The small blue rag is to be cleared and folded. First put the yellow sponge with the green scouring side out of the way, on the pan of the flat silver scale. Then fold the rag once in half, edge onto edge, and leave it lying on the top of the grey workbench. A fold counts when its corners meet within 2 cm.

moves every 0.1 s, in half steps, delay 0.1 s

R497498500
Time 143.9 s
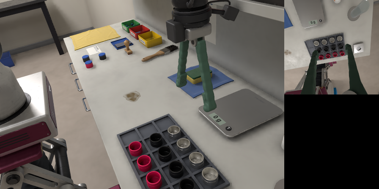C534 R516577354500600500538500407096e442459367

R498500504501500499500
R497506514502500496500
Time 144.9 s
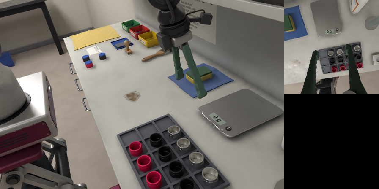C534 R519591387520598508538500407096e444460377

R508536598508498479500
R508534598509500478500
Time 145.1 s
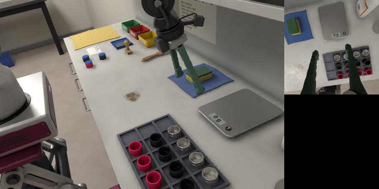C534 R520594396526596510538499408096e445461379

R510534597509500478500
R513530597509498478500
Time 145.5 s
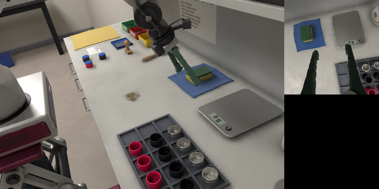C534 R523602418540590517539500408096e449466387

R517526598505500490500
R517524601505500490500
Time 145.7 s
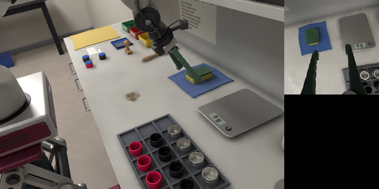C534 R525605429544588518539500408096e452469394

R518520597503500489500
R520520599503500489500
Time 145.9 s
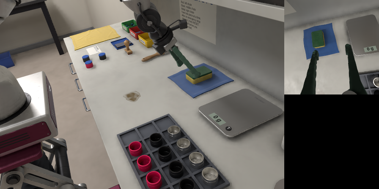C534 R527608440547586520539500408096e452473403

R519516591503500489500
R516512580505500490500
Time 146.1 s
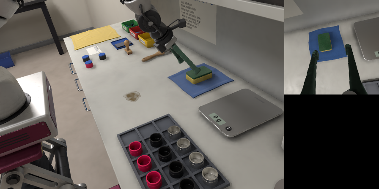C534 R529610451550584521538500408096e452478413

R512506557503500492500
R507504534503500494500
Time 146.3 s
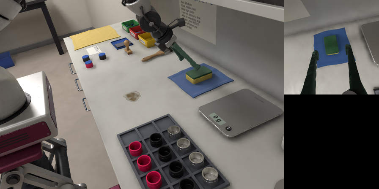C534 R532612461553582522538500408096e450483422

R502502517
R500500506
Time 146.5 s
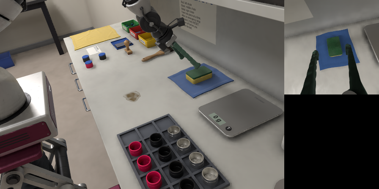C534 R532612463554581523538500408096e450484424

hold
hold
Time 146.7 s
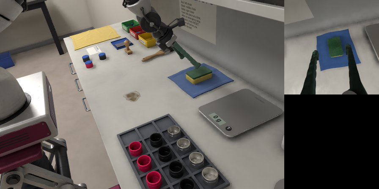C534 R532612463554581523538500408096e450484424

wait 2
R497496497
R495496494
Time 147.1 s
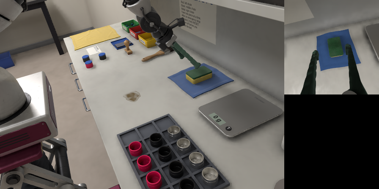C534 R532612463554581523539500408096e450484424

hold
hold
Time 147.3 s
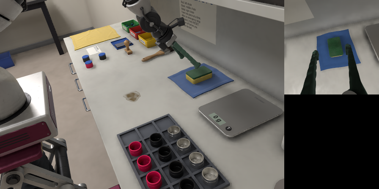C534 R532612463554581523539500408096e450484423

hold
R500508494
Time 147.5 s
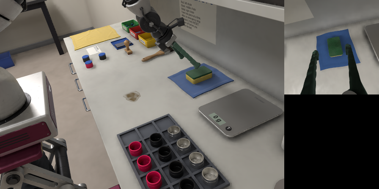C534 R532612463554581523539500408096e450484423

R502520490
R509540486499504499500
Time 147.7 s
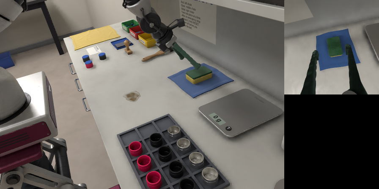C534 R532614462554581523539500408096e451484423

R518556487
R523558495500502500500
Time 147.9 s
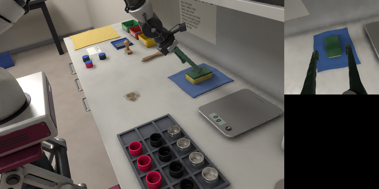C534 R534619461555581521537500407096e453488424

R525548501
R520536504
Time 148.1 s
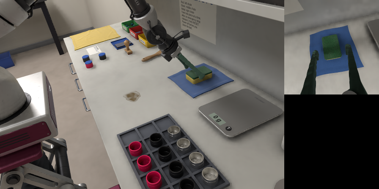C534 R537625461554581521537500407096e456494424

R511522503
R504508502
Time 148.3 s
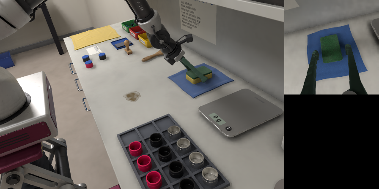C534 R540629462554581521537500407096e459500425

hold
R497498497
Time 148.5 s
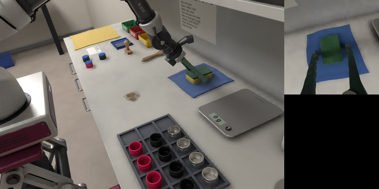C534 R540630462554581521537500407096e459500425

hold
R497498497501500499460
R497498497501500499460
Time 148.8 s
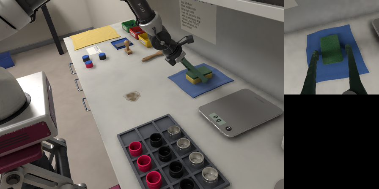C534 R540630462555581521537500407096e459500425

R497498497500500500460
R497498497500500500477
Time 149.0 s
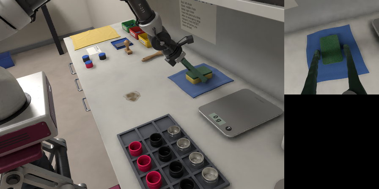C534 R540630462555581522537500407072e460500425

hold
R497500497
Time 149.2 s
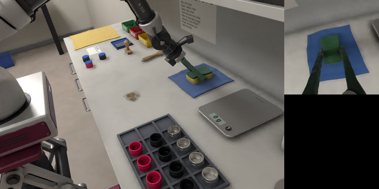C534 R540629462555581522537500407051e460500424

hold
R497492497
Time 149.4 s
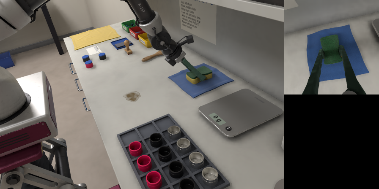C534 R540629462555581522537500407051e460500425

R497480497
R499464499
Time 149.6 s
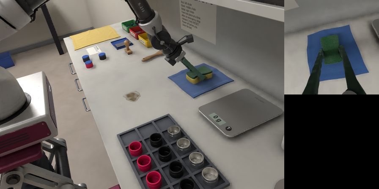C534 R540628462555581522537500407050e459499424

R499452499
R497456497
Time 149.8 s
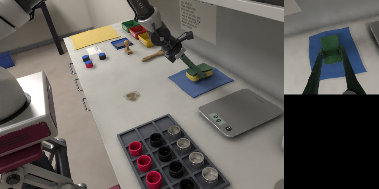C534 R540624462555581522537500407050e458497424

R497472497
R499488499
